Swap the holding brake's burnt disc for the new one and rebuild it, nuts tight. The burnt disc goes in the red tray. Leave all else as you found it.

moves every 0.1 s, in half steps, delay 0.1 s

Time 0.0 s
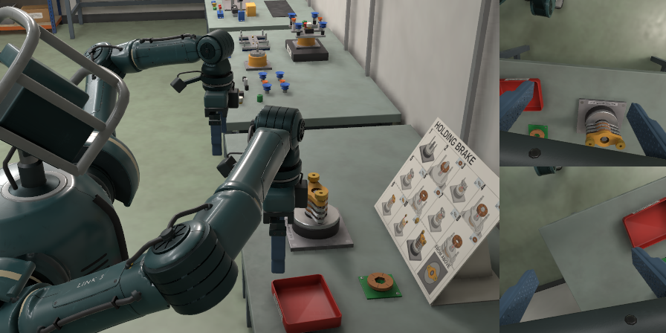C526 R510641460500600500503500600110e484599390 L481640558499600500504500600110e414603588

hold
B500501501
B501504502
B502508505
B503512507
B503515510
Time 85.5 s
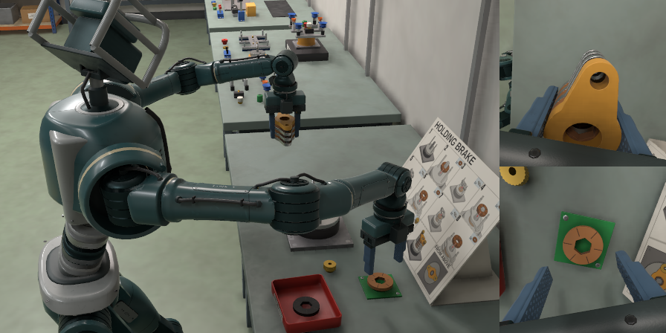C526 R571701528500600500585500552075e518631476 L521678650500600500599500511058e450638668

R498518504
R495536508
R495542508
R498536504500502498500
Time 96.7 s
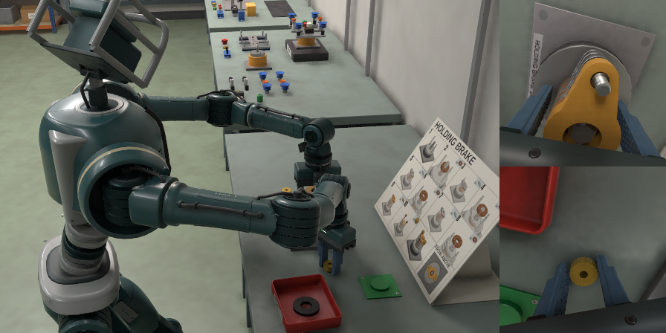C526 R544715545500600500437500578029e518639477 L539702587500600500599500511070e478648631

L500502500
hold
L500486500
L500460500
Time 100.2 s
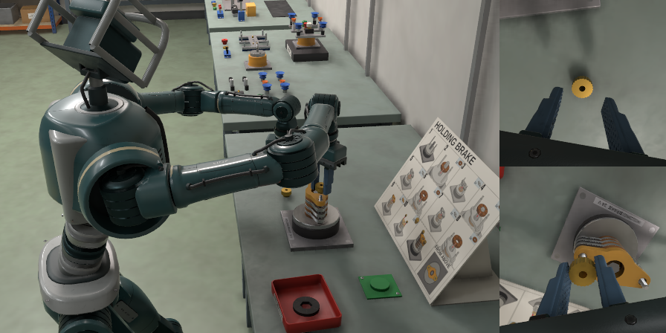C526 R540680577500600500430500572028e519623504 L522704632500600500402500522047e453653663

hold
hold
R498508500
R498514500
R500516500
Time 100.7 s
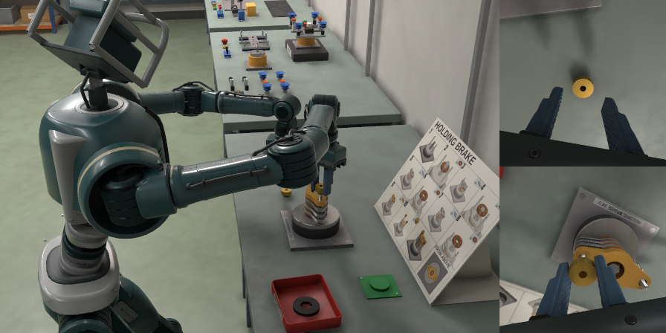C526 R539682577500600500430500572028e519624504 L522704632500600500402500522047e454653662

R502514500
R500514500
R500514500
hold
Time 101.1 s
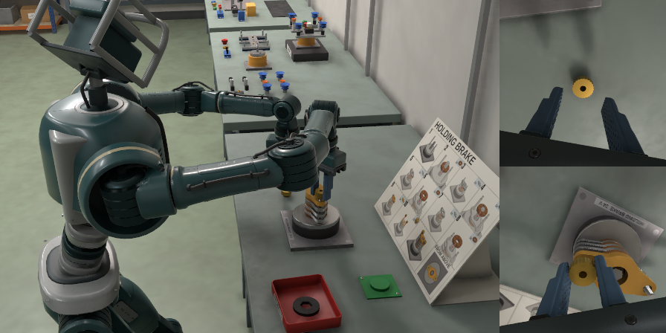C526 R540684577500600500430500572028e519625504 L522704632500600500402500522047e454653662

R500506500
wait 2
R500506500500546500500
R500506500500590500500e498490502
R500506500500606500500
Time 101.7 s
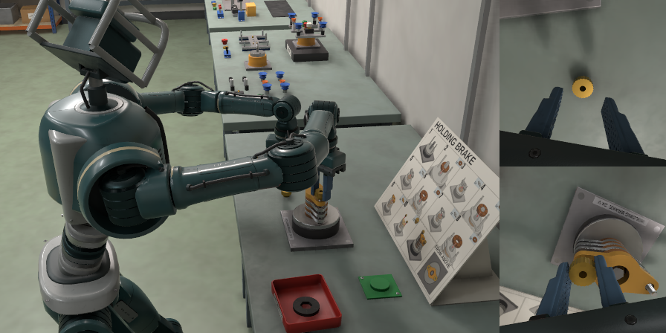C526 R540684577500600500448500586028e519624504 L522704632500600500402500522047e454653662

R500506500500608500500
R500506500500610502500
R500506498502610500500
R500506498502608500500
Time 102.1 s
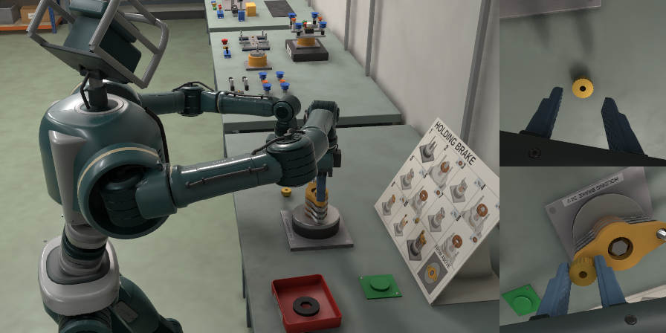C526 R540684577500600500527500596028e519623504 L522704632500600500402500522047e454653662

R500506498500608500500e498488502
R500506498500610500500
R500506498500610502500
R500506498500610502500
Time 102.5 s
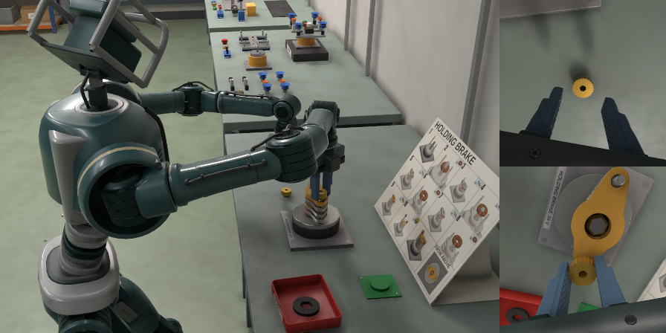C526 R540684577500600500588500547028e518621505 L522704632500600500402500522047e454653662

R498506498500608500500
R498506498500610500500
R498506498500610502500e496484504
R498506498500610502500
